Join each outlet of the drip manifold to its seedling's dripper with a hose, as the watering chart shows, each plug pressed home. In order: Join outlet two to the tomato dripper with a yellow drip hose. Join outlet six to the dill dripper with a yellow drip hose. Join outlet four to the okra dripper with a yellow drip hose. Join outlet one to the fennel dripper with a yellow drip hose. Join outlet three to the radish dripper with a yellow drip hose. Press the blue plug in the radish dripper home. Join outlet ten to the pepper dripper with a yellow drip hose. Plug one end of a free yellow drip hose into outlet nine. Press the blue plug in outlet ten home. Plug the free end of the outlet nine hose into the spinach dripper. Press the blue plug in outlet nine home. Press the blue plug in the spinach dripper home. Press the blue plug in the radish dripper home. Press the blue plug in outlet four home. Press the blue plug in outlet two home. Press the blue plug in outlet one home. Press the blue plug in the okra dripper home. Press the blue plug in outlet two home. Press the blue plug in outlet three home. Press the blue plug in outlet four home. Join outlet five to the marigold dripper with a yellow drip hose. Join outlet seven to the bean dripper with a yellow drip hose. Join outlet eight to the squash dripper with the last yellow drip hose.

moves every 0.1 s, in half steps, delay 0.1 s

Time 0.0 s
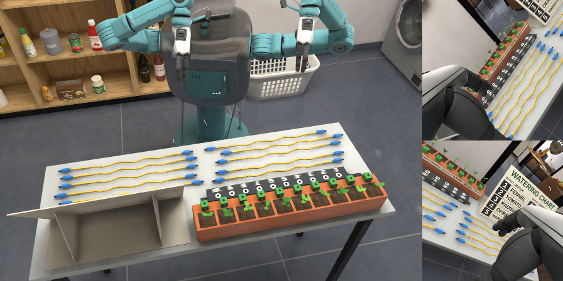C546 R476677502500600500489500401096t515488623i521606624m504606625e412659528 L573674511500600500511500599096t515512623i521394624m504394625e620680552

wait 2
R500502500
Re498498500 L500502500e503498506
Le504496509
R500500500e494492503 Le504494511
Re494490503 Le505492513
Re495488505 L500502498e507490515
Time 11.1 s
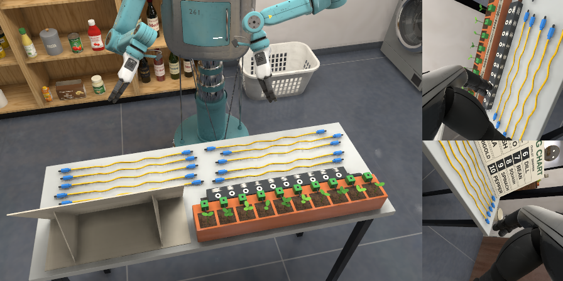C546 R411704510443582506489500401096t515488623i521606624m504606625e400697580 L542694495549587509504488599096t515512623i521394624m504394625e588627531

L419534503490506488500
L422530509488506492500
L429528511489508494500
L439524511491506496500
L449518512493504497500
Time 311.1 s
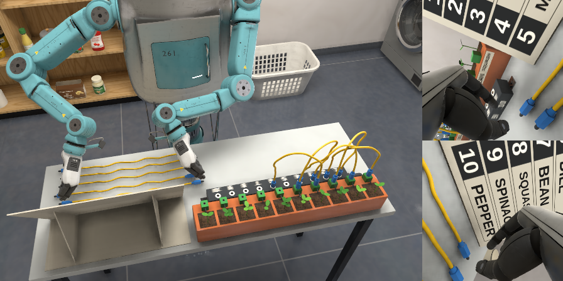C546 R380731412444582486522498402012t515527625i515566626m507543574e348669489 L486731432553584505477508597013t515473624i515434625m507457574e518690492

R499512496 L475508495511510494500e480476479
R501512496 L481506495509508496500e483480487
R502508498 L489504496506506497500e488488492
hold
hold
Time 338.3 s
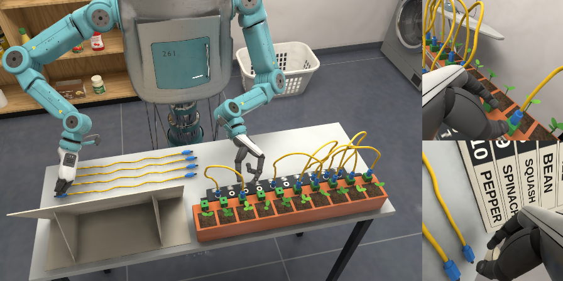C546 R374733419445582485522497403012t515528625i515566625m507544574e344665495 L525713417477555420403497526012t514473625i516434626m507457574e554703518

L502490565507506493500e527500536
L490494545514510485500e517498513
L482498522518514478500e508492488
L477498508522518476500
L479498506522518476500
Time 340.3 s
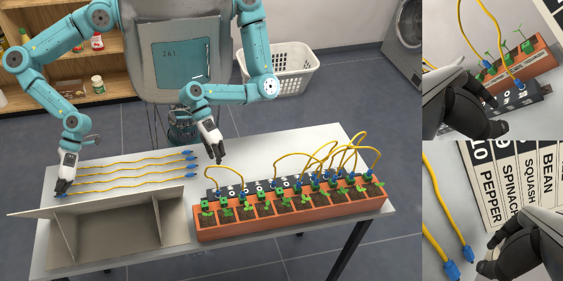C546 R374733419445582485522497403012t515528625i515566625m507544574e344665495 L497722439518597484448523582012t514473625i516434626m507457574e539695498

L456522504520518478500
L455524500520516478500
L457524498522516476500e450476471
L458520496522516478500e455466466
L462518493519516480500e457466467
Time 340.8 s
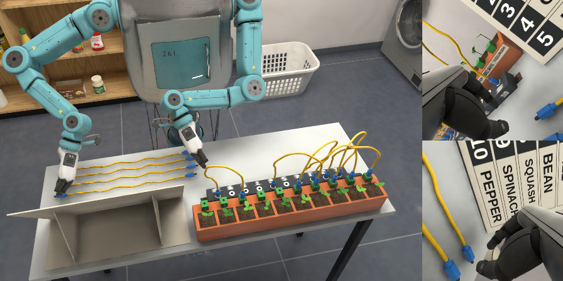C546 R374733419445582485522497403012t515528625i515566625m507544574e344665495 L486728440540592500467514593012t514473625i516434626m507457574e526690491

L464516494517514483500e456470474
L468514494515512483500e456476484
L472512493514512485500
L477512494512510488500
L481510495509508492500
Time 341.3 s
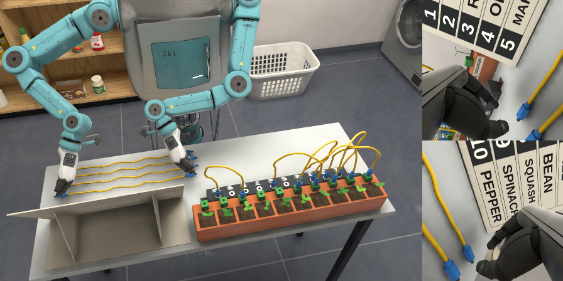C546 R374733419445582485522497403012t515528625i515566625m507544574e344665495 L478732439555584507480505598012t514473625i516434626m507457574e514684487

L485506497505506495500
hold
hold
R500502500 L500502500500500500500
R500512498 L500514502
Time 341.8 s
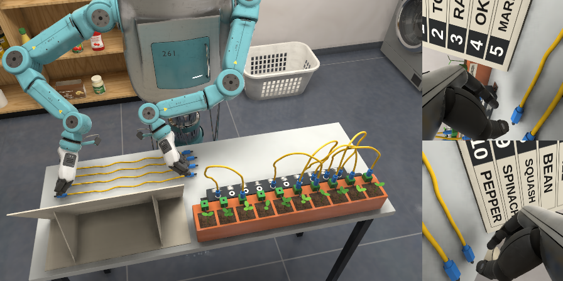C546 R374733419445582485522497403012t515528625i515566625m507544574e344665495 L476733438557582507482503598012t514473625i516434626m507457574e511683487

R500522498502502502500 L503526504502500500500
R500526500 L503528504
R500524500500500500500 L503526504
R500522500 L500522502
R502518500 L500518500
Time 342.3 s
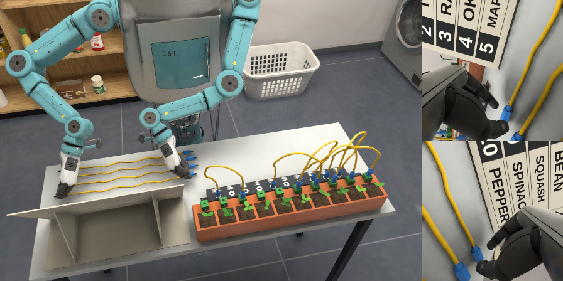C546 R374739419444582486521498402012t515528625i515566625m507544574e346669494 L477739439557582508482502598012t514473625i516434626m507457574e510685489

R502512498 L500514498
R500508500 L500510500
R500504500
L500502500
L500502500t501500500i499501499
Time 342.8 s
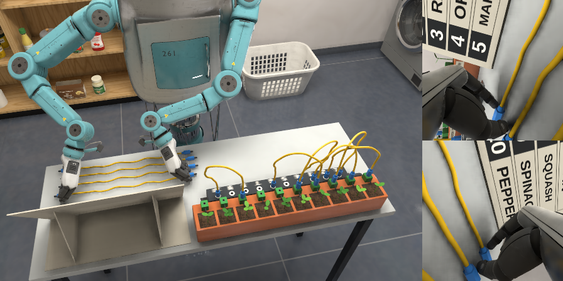C546 R374741419444582486522498402012t515528625i515566625m507544574e346670494 L477741439557582508482502598012t514472624i516434626m507457574e510686490

R500500500 Lt502500500
hold
R500502500
Lt503500500
R500502500
hold
Lt503500500
hold
Rt501504500i500498500 Lt502497500i500501500
Rt501506500i501496500 Lt501495500i500504500
hold
Rt501506500i500496500 Lt501495500i500504500
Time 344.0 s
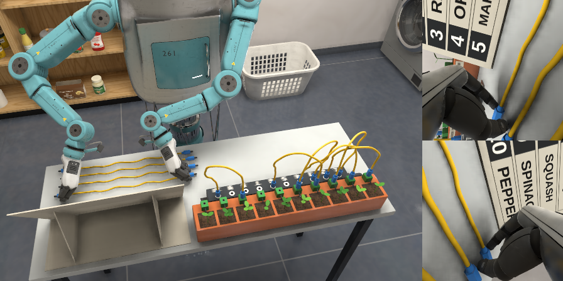C546 R374741419444582486522498402007t514532625i516563625m507544574e347670494 L477741439557582508482502598007t514469624i515438625m507457574e510686490

Rt501506500i500496500 Lt501495500i500504500
Rt501506500i500496500 Li500504500
Rt502508497i501493498 Lt501499500i500501500
Rt503522491i504479491m500500497 Lt503486495i503514495m500500499
Rt505535482i507467482 Lt504472487i505527487m500500497
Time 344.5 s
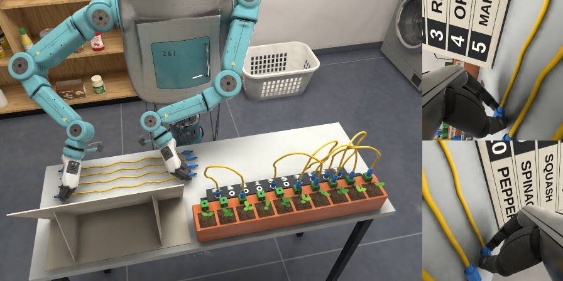C546 R374741419444582486522498402002t514535624i516560625m507544573e347670494 L477741439557582508482502598003t514466624i516440625m507457574e510686490

R500502500t504530486i505472486m500500497 L500502500t506463481i507535480
Rt504525489i504476489m500500497 Lm500500497
Rt504518493i503483493m500500497 Li507536479m500500497
Rt504517494i503484494m500500497 Lm500500497
Rt503517494m500500497 Li507535480m500500497
Rt503521492i503480492m500500497
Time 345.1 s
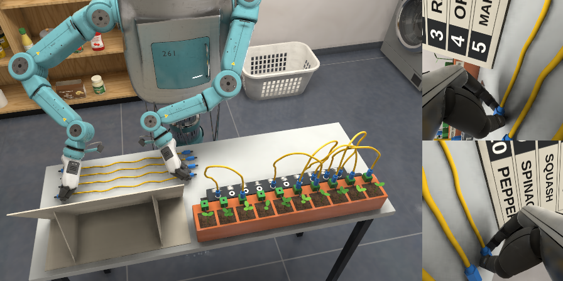C546 R374741419444582486522498402001t514535624i516560625m507544568e347670494 L477741439557582508482503598000t513464623i516441625m507456568e510686490

R500500500t504527488i504475488m500500497 L500500500m500500497
R500490500t504525489i504476489m500500497 L498490500
R502478502t504518493i503483493m500500497 L494478501t507468484i507533482m500500497
R507464503t504516494i501484494 L494466501t505475489i505527487m500500497
R511456504500502498500m500501498 L498458502498500500500t504482493i503520491
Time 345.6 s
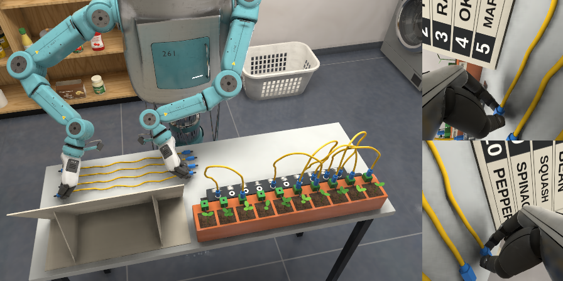C546 R375737419444582486522498402001t514536624i517560625m507544563e345668494 L476737439557582508482502598000t514464623i516441625m507456564e510685489

R529454505497504493500t504517494 L513458504495496505500t504485495i503517494m500499498
R550458507495508487500 L527462505490492512500e549500489
R567466512494512481500 L542468506487490517500t504480493i504520492e566504492
R578472512491514475500 L549472509483488519500t504475490i504524489e577492486
R582474513491514473500 L553478510482486522500t505472488i504527487e584464472
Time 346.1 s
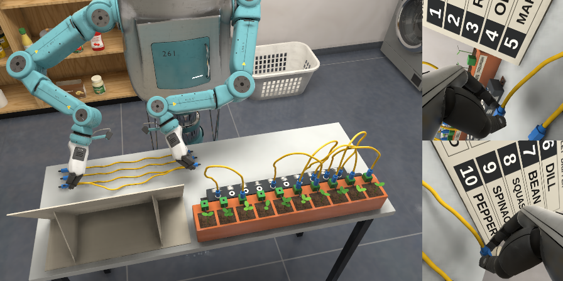C546 R391726422458589485511489401002t514535624i516560625m507545562e347671493 L485727441544590502474511596001t513464624i519441625m507455562e525684486

R582476513491516471500 L555482510482484522500t506469485i504531483e583464478
R582480515491516471500 L557482512482484524500t508466483i504534481e581484499
R585484517489516472500 L557484512482484524500t509464482i506535480e579502518
R587486516488516470500 L559486509480484524500e576506526
R587488516490516469500 L559488509480484524500t510464481i507534480
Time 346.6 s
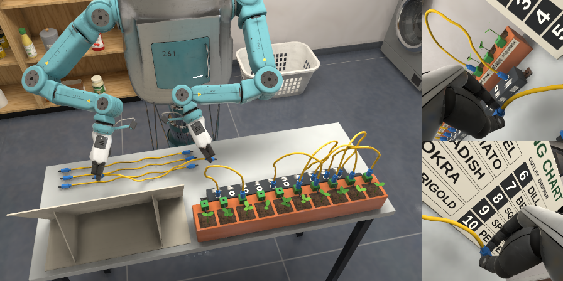C546 R413722425479596481494479402002t514535624i516560625m507545562e358683490 L498723443525596491459519589001t512464624i517442625m507455562e547680486

R587492516490516469500e560552493 L559488511482486524500t509470486i505529485
R588494514488516470500e566552494 L559488511482486524500t508477491i503522490m500499499
R590496512488518470500t504519493i503482493m500500501e571550497 L557488512480486522500t507484494i502515494
R587498510490518469500 L555488510480486522500i501516493
R585498506490516469500t504523491i503478490 L554488508482486522500t507484494i498517493
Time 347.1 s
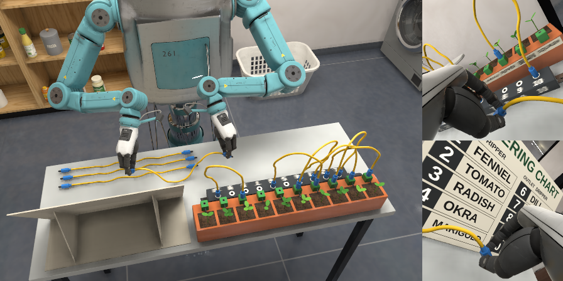C546 R440720428505596472469475408002t515535624i517560625m507545563e376697489 L514719445504596474441523578002t514465624i517441625m507454561e566681497

R585500506488516470500t504526489i504475488 L554490506482486522500
R585500506488516470500t505529486i502471485 L553492502482486522500i501516493m500500501
R585502506488516470500t508532484i497469482e571528511 L551494503484488521500e550486548
R584502505490516467500t512535482i504466480e571522511 L551494501483488519500t500483495i503516494e547482546
R584502501490516467500i506467481e572518513 L551494501483488519500e544484549
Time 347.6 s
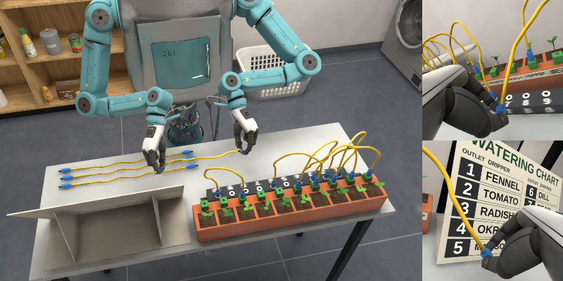C546 R464720429527588460448478417001t512536624i516558624m507545563e396706492 L528717445489590459428522566002t519465624i516441625m507454562e580679510

R584504501488516470500e574516515 L553494498483486519500e540484551
R583504499488518470500t510537481e574510517 L555494498482486522500e538480552
R583504497488518468500e574506517 L555494498482488522500t499484494i503518493
R585504496488516468500e574502515 L555496498483488519500
R588504494490516469500e576494506 L555496498481488520500
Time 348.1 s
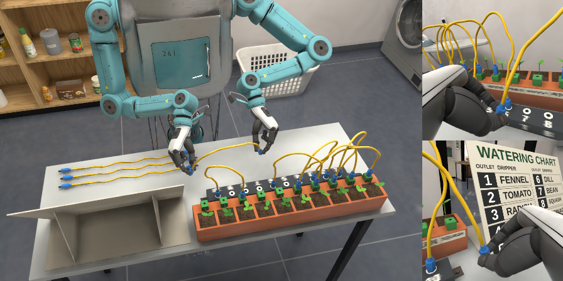C546 R485721427541574446432485428001t518536624i516559624m507545563e416708496 L540715444479581445418517555002t517464624i516440625m507454562e590673524

R590502489490516469500t504533483i506470484e572482484 L557496498482486522500
R585500488491514471500t502530486i505473487m500500499e565472467 L557494499482486522500
R577502486491512475500t502533483i506470484e560468464 L557494499482488522500
R564506482495508483500t503536480i507467481e555466467 L555494500484488521500
R550512476496504491500t503536481e545466469 L551494499485488519500
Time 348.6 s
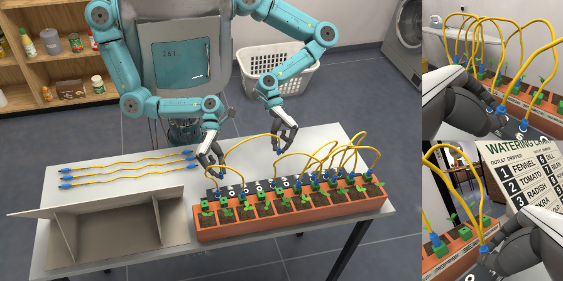C546 R507721423549559435422497438001t518536624i516559625m507545562e434701489 L555713443472565430410507543002t516465624i516440625m507454562e596666535

R534520475499502496500e533470471 L536496499488492512500
R523526479e524476477 L524496499491494508500
R514526485e515482483 L516498501495496505500
R506520489e508488488 L511498502
R501510494t501533483i506469483 L504500501
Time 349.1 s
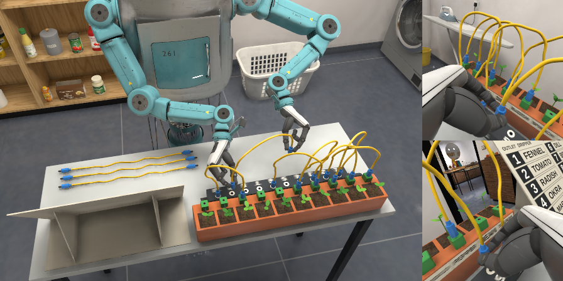C546 R512727417549557434421498439000t518536624i516559625m507545562e440695483 L562712443471558424407502538002t516465624i517441625m507454562e598664539

Rt500526488i505475488
Rt499519492i503481492m500501499
Rt499516494i503484494
R500502500 L500500500500500502500
R498506500494500503500m500499501 Lt500484494
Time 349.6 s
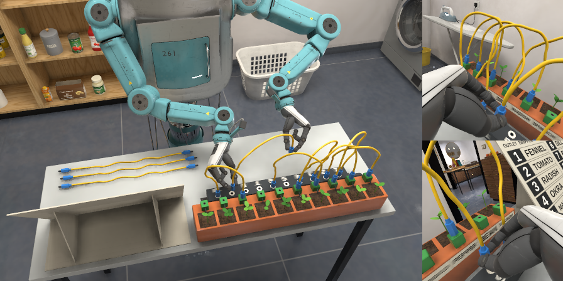C546 R512727417549557434421497439002t515535624i517559625m507546561e440695483 L562712443470558424407502538002t516465624i517441625m507454562e598663539

R498508502491500506500e505496495
R498510500493500505500e504494491
R500510498e503494493
R500508500e503494493
R500506502e501494494
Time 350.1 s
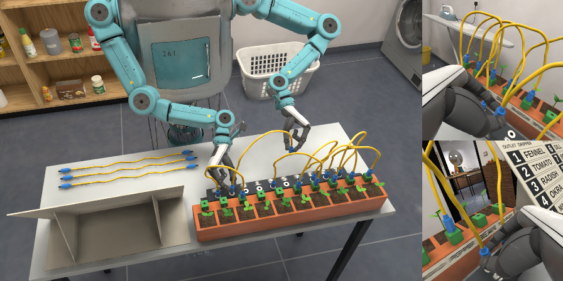C546 R512730417547556432421493439002t514535624i517559625m507545562e441694482 L562712443470558424407502538002t513465624i517441625m507454562e598663539

R498506500e501494494
R498508498e501494494
R498510498e501498496
R498514498t503521492i502481492 Lt504484494
R500500498t504526489i503475489
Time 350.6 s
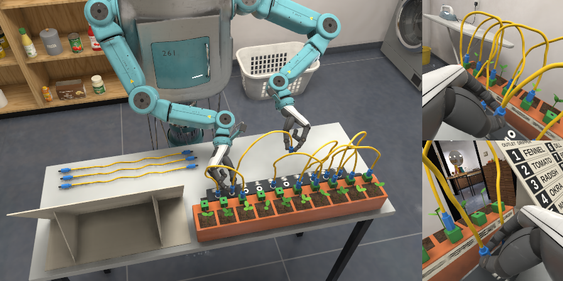C546 R512730417548555432421492439002t515535624i517559625m507545562e441693480 L562712443470558424407502538002t513465624i517441625m507454562e598663539

Rt504528487i504474487
hold
Rt504528488
hold
R500502500
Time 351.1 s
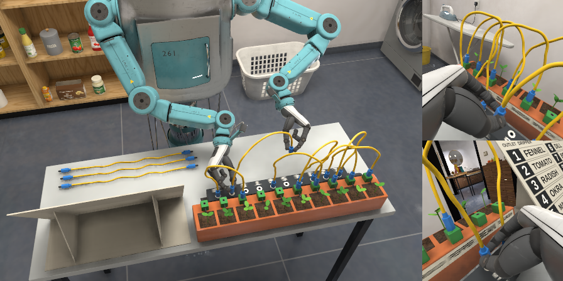C546 R512730417547556432421493439001t515536624i516559625m507545562e441692480 L562712443470558424407502538002t514465624i517441625m507454562e598663539

Rt505530486i505473486
Rt505533484i506470484
Rt506536481i507467481
hold
R500500500
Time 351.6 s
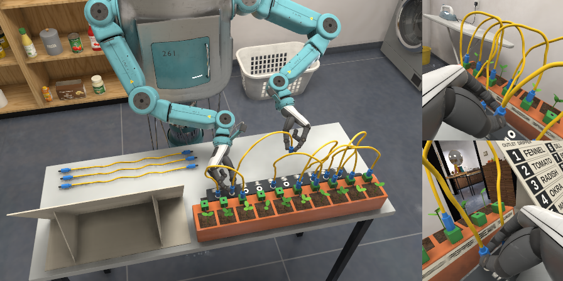C546 R512730417547556432421493439000t515536624i516558624m507545562e441692480 L562712443470558424407502538002t514465624i517441625m507454562e598663539

R500498502e501494496
R502496502t506533483i507468483e502492491
R502496502t504527488i505475488m500501499e502492491
Rt503520492i503481492e503496495
Rt503516494i503485494
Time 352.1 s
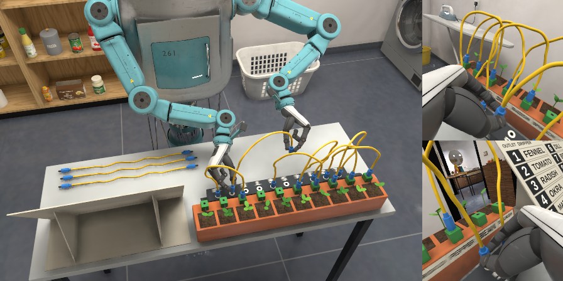C546 R512730418547556432421492439001t514536624i516559625m507546561e441691479 L562712443470558424407502538002t514465624i517441625m507454562e598663539

R500500502
Rm500499501
hold
hold
hold
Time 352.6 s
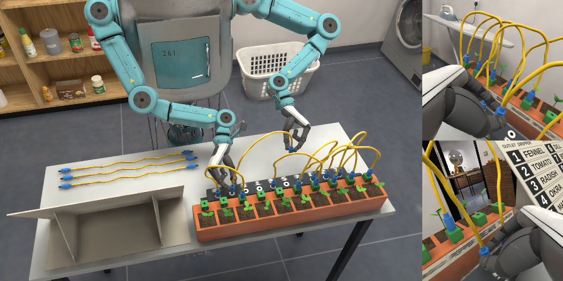C546 R512730418547556432421493439001t515536624i517560625m507545562e441691479 L562712443470558424407502538002t514465624i517441625m507454562e598663539

R500500498502500498500
R500500498504500497500
R498502500
R500504500
R500506500
R502508500 Lt504484494
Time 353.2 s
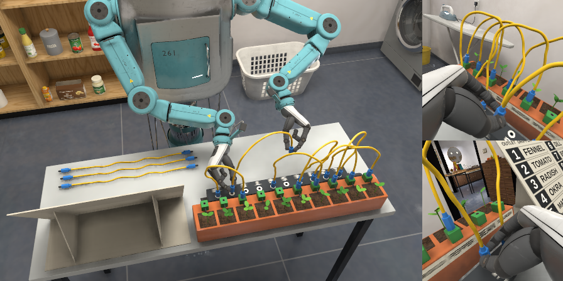C546 R512730418548557433421494439001t515536624i517559625m507545562e441691479 L562712443470558424407502538002t514465624i517441625m507454562e598663539

R500510500t503517494i502482493
R500510500t503515495i502483494
Rt503519493i503480492
Rt503523491i504477490
Rt503527489i505473487
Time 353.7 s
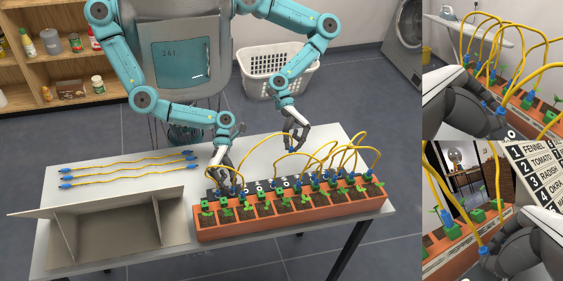C546 R512732418548556433421494439001t516536624i517559625m507545562e441691479 L562712443470558424407502538002t515465624i517441625m507454562e598663539

Rt504530486i505470484
Rt504533483i506467481
Rt505534482i508466480
R500500500
hold
